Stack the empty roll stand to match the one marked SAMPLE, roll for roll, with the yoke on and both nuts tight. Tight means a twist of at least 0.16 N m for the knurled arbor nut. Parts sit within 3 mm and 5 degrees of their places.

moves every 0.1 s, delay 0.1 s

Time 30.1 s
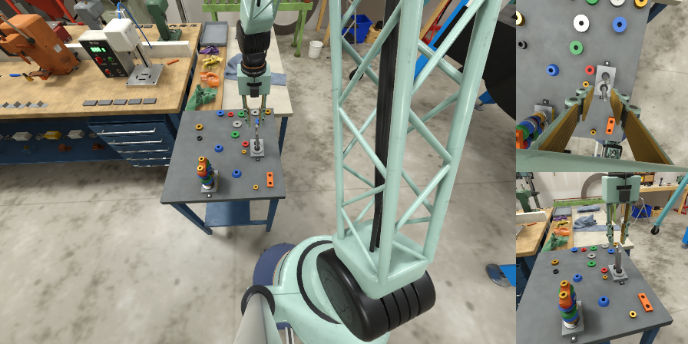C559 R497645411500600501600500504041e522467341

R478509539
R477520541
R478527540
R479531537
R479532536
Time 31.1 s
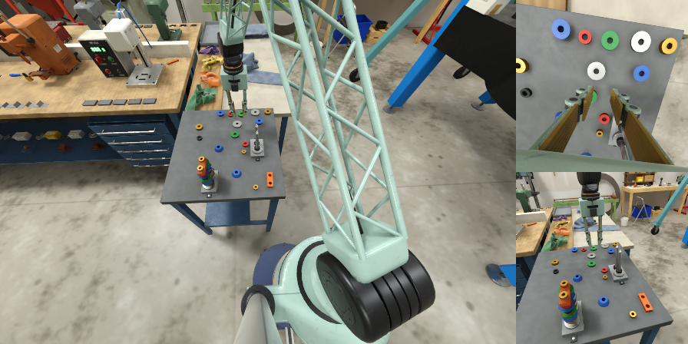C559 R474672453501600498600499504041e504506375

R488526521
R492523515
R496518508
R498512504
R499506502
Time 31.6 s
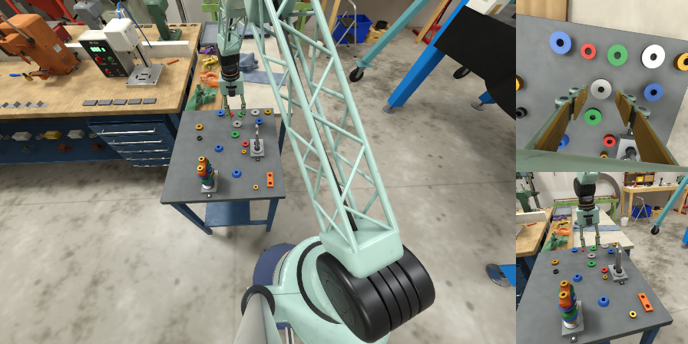C559 R470683460501600499600499504072e501517381

R500502501501500501500
R500500500
hold
R500501500
R500508499
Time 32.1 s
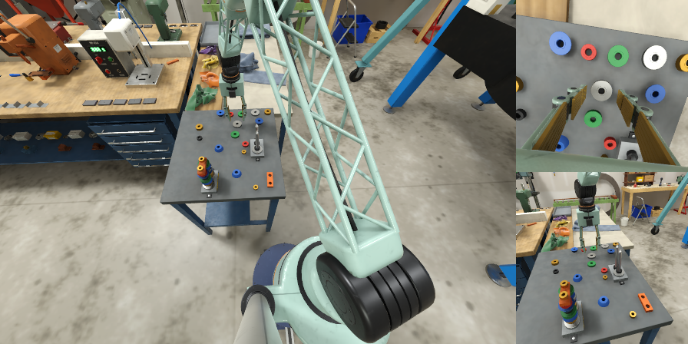C559 R470684460500600500600500504072e501517381

R499516498
R499519498
R500518499
R500514499
R500509500
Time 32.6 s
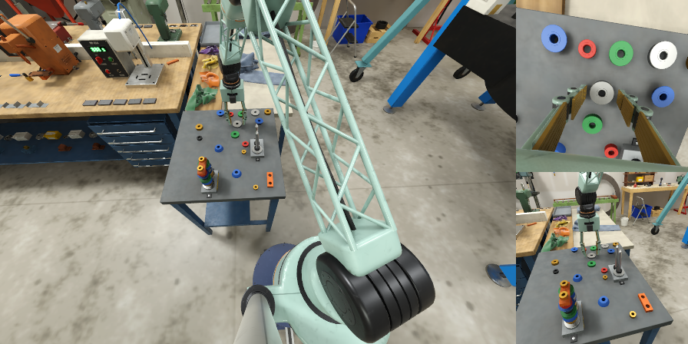C559 R469692459500600500600500504072e500521384

R500504500
R500502500
hold
R500500500500500500476
R500500500
hold
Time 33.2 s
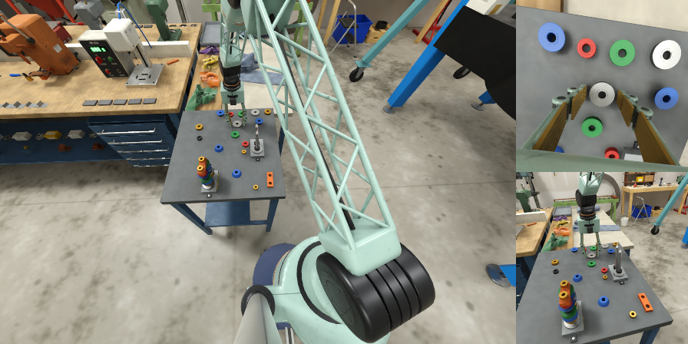C559 R469694459500600500600500504072e499523384

hold
hold
hold
hold
hold
R501493499
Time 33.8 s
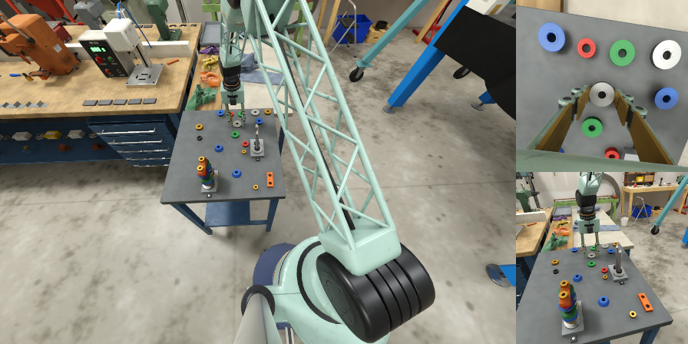C559 R469694459500600500600500504057e499523384

R502484497
R506474491
R511469485
R515464480
R518461476
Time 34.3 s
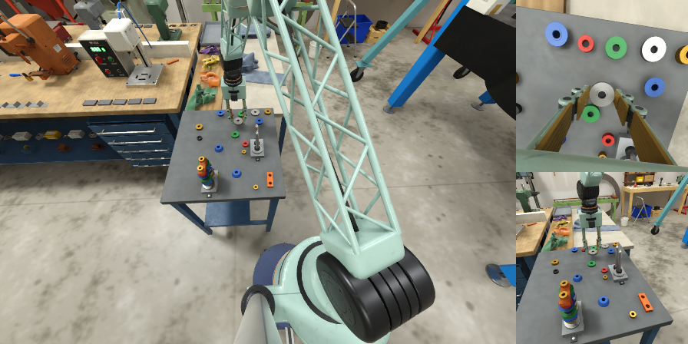C559 R474680453499600502600501504057e504509377

R520460475
R520460474
R519461474
R519461474
R520461473
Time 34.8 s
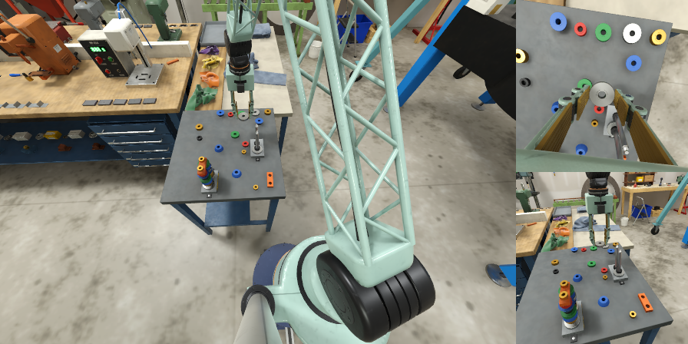C559 R484659439499600502600501504057e513487362

R521462472
R521467471
R520474472
R519486473
R519497475
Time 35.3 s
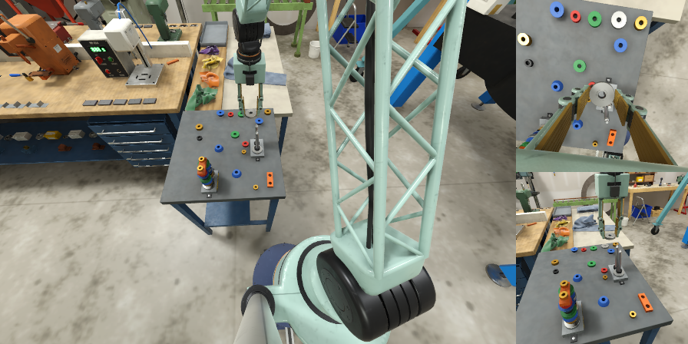C559 R495643423499600502600501504057e521471347

R515507480
R511511485
R506511491
R503508497
R501504499
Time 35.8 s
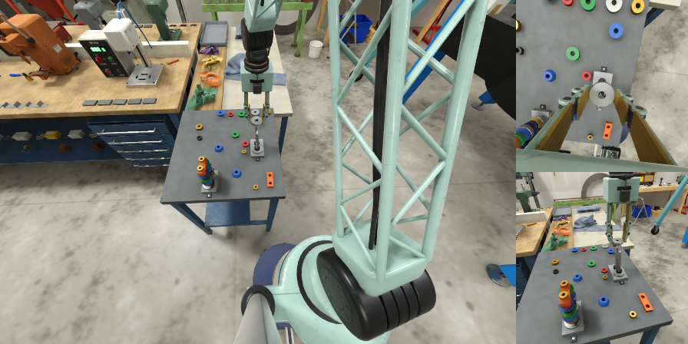C559 R501648416500600500600500504057e523470346

hold
hold
R499501499
R499505499
R499508500
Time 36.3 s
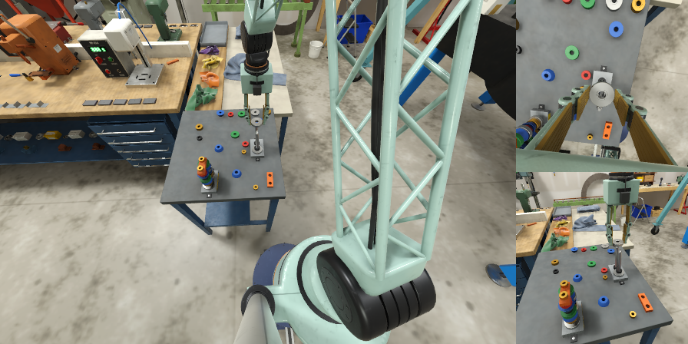C559 R500649415500600500600500504057e523471347

R500509500
R500509500
R500510500
R500514500
R500519500
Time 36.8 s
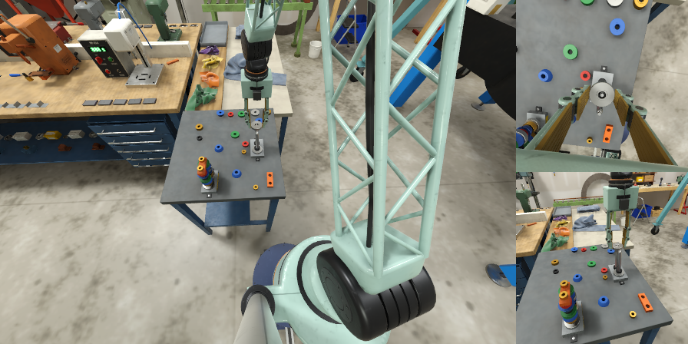C559 R500655415500600500600500504057e521474350

R500525500
R500531500
R499535500
R499535500
R500533499
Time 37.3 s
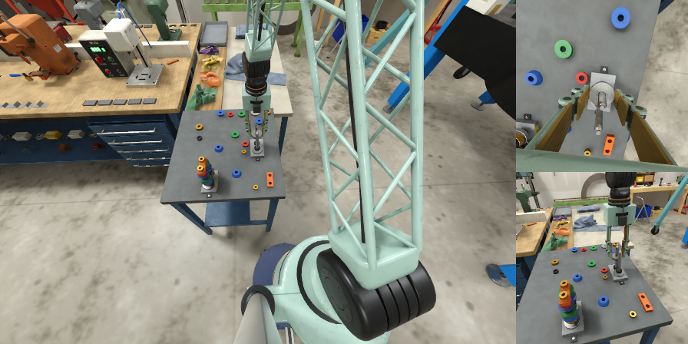C559 R500674415500600499600500505057e517486362

R500528500
R500522500
R500514500
R500507500
R499502500501500500515
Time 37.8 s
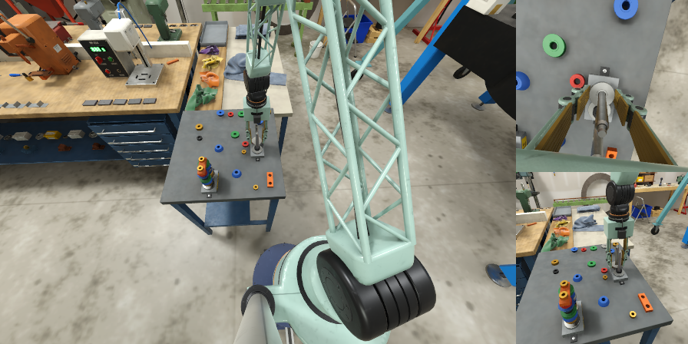C559 R500685415500600500600500504057e516492368

R500501500501500500510
hold
R500500500
hold
hold
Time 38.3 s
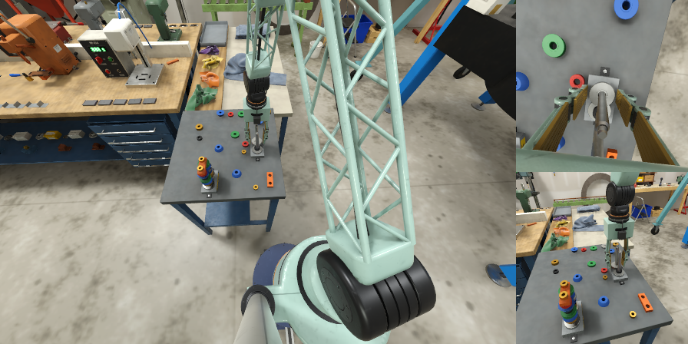C559 R500685415500600501600500505067e515493368

hold
R500492499
R500482499
R500470499
R499463500499500500500
R500456500
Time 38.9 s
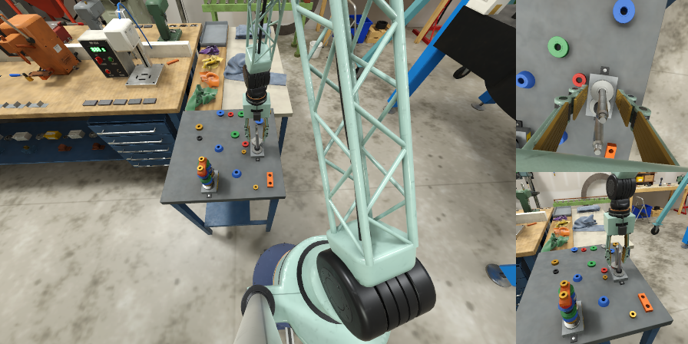C559 R500677415500600501600500505067e517487364

R500453500
R501458501
R501467503
R503479512
R505490522
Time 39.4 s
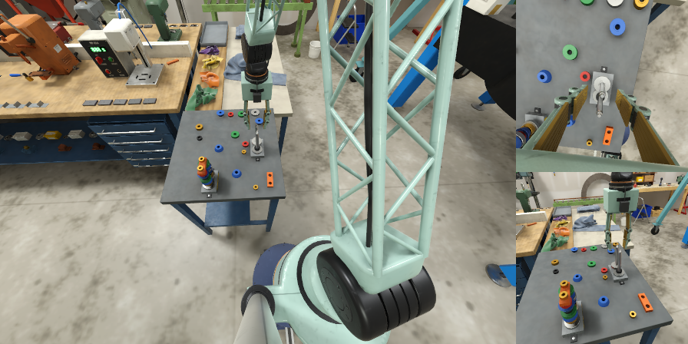C559 R500655416500600501600500504067e521474350

R509502533
R511511542
R512517547
R512520549
R512521549
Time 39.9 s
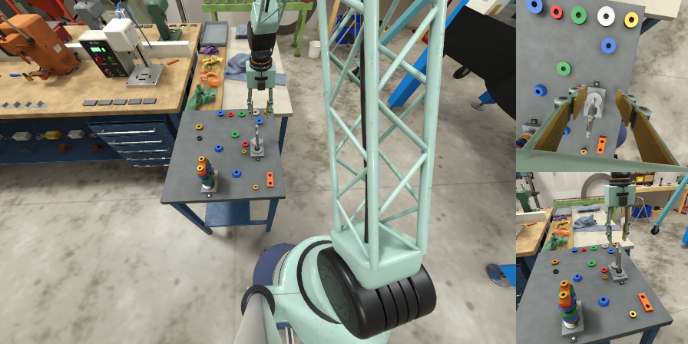C559 R506657437500600498600500504067e526486364

R513522548
R513522548
R514521548
R513521549
R511522549
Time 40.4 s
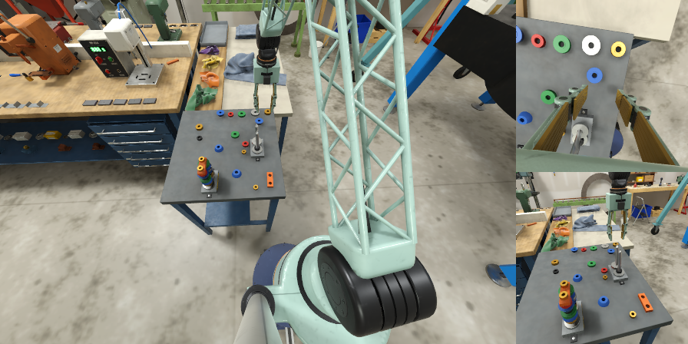C559 R513667461500600497600500504067e529501379

R510522545
R510521539
R508520530
R506519523503500500492
R503516514
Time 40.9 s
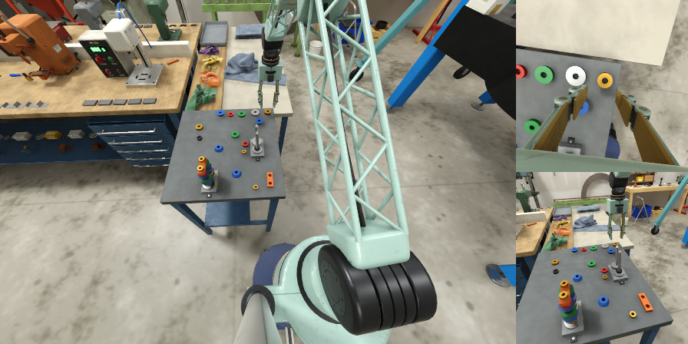C559 R518678483500600497600500504067e532522392

R501511506503500500500
R500505502
hold
hold
hold
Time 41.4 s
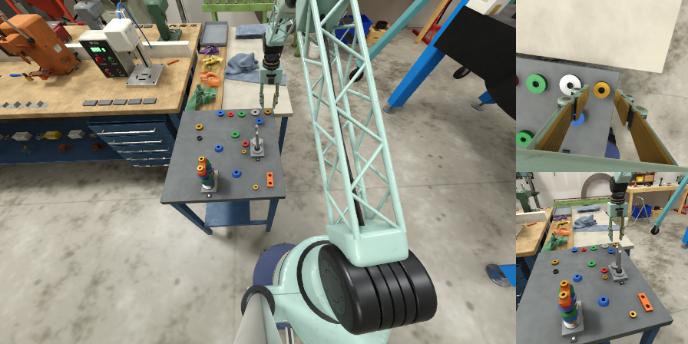C559 R519683487500600500600500504059e533526395

hold
hold
R500509500
R499518500
R499521500
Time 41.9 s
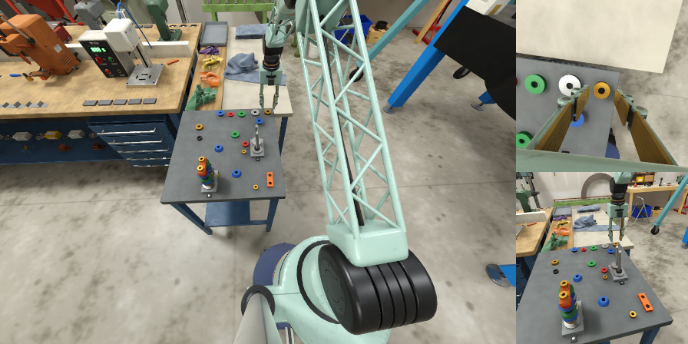C559 R519686487500600500600500504059e532527395

R499518500
R500513500
R500510500
R500505499
hold
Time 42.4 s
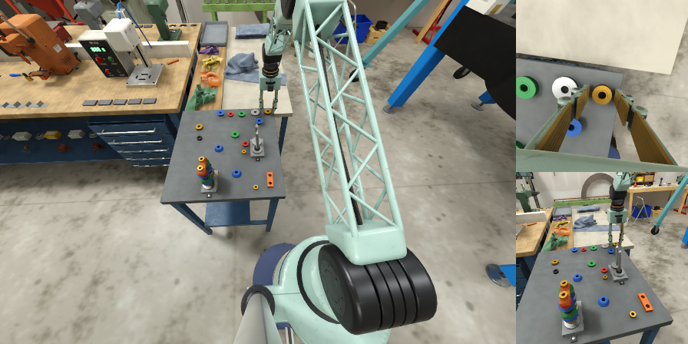C559 R519694487500600500600500504059e532532398

R500501500
hold
R500501500500500500476
hold
hold
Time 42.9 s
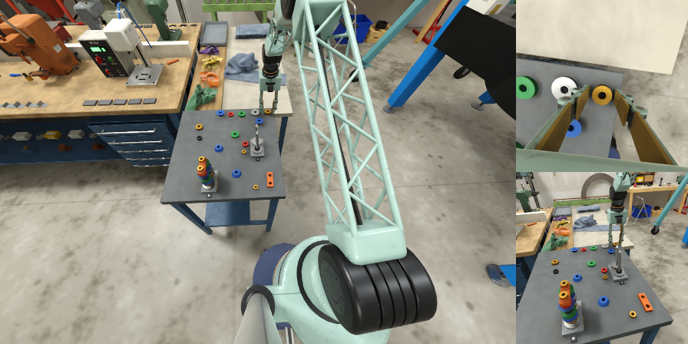C559 R519694487500600500600500504049e532533398

hold
hold
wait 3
R500493498
R499484495
R497476487
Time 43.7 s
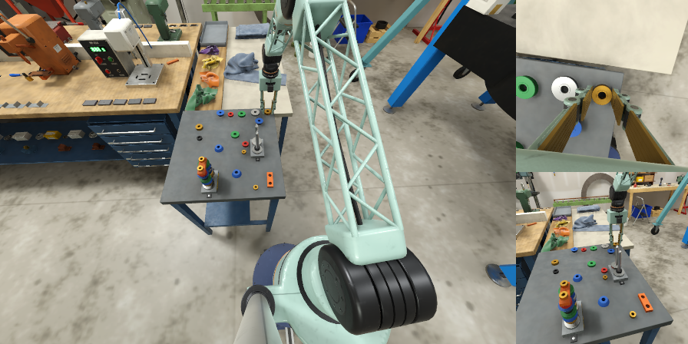C559 R519692486500600500600500504044e532530396

R495473478
R494470468
R493467463
R492467460
R491469460
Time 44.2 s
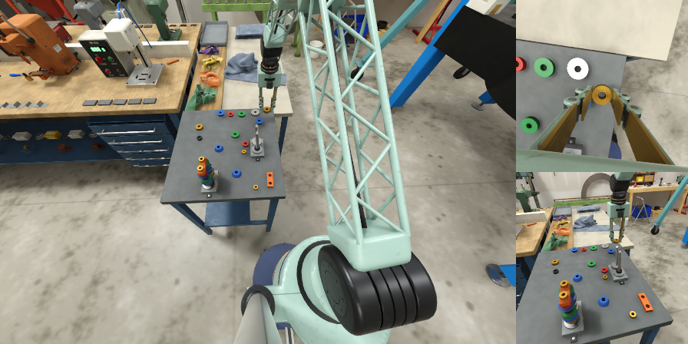C559 R516677471499600503600500504044e530507383

R491470460
R491469460
R492468461
R492469461
R491469460
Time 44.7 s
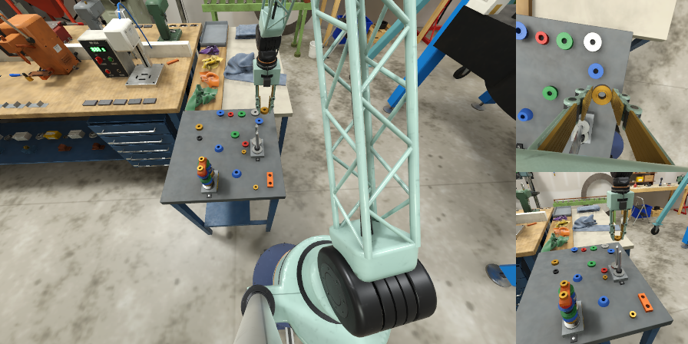C559 R511661451500600503600500504044e528491370

R491470460
R491472458
R490476456
R490482455
R490488456
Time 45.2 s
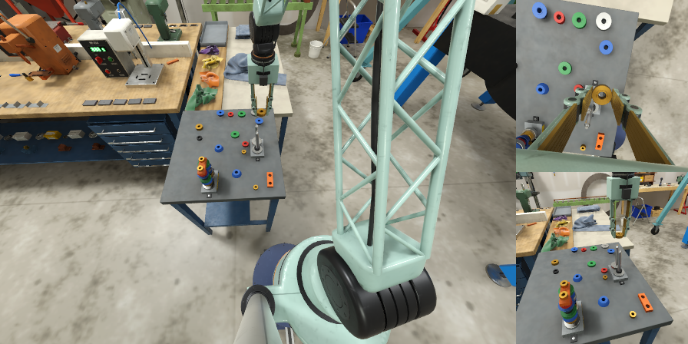C559 R505645425500600503600500504044e526470347

R491497460
R492505465
R494509473
R496510481
R498509489
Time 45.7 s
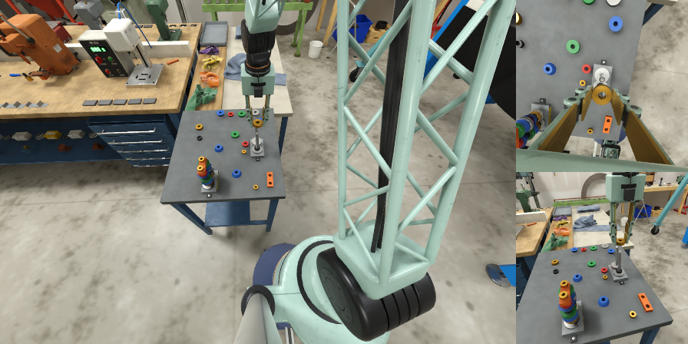C559 R501646407500600502600500504044e524466340

R499508494
hold
hold
hold
R500502501
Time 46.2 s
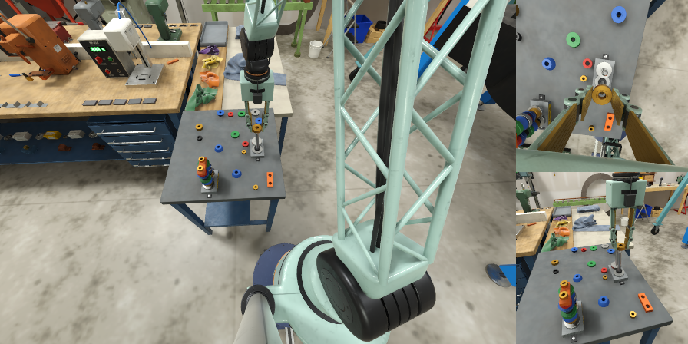C559 R501649404500600500600500504044e523467341

R501505501
R501508500
R500508500
R500508500
R500509500
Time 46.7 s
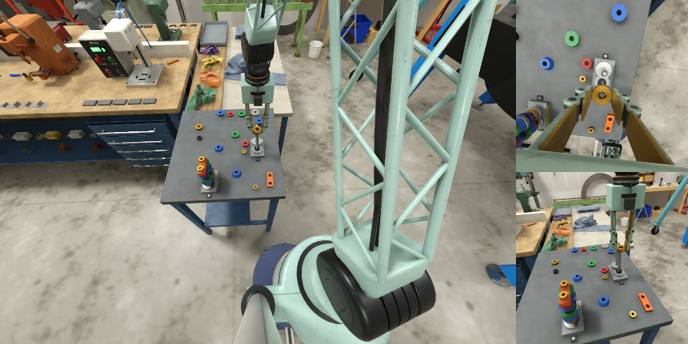C559 R501652404500600500600500504044e522468343

R500512500
R500515501
R500522501
R500527501
R500532502
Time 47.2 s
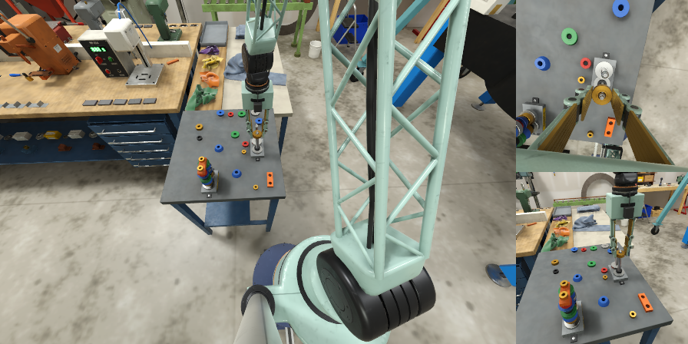C559 R501662404500600500600500504044e519475351

R500533501
R500532501
R500528501
R500520501
R500513501
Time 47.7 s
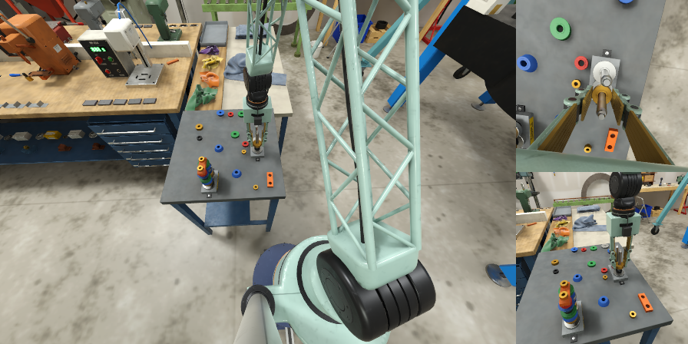C559 R501679404500600500600500504044e516486362

R500506501
R500503501501500500514
R500501501501500500510
hold
hold
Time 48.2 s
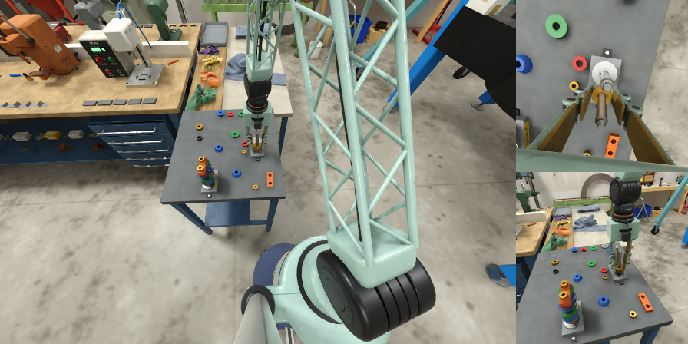C559 R501682404500600500600500504053e515487363

hold
hold
R500492500
R500481500
R501470499
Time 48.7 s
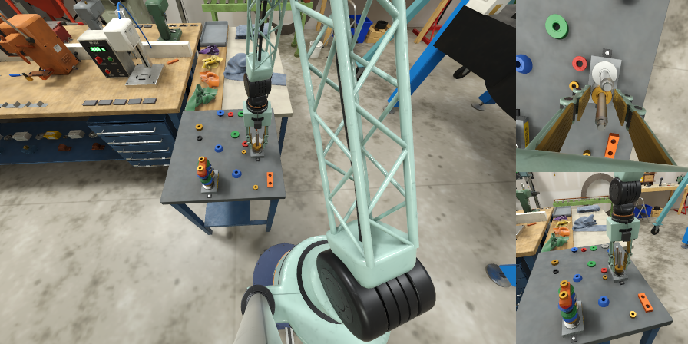C559 R501679404500600500600500504054e516484360

R501463500
R500456500
R498452500
R495457502
R491464506
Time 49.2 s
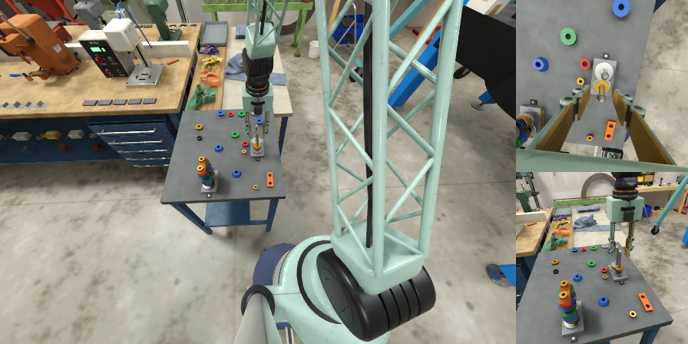C559 R501656404499600501600501504054e521470345

R478471513
R465477518
R456486523
R454495525
R453504525
